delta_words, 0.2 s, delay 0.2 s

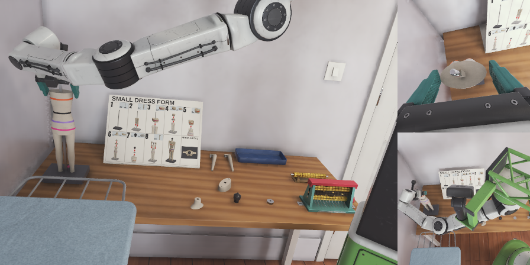R -450 340 1067, -4 82 57, 100 0 6, 94. Base. Camera 683, 4 38 92, 99 -10 0

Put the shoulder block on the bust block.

R right 3 up 10 near 36 tipaway 0
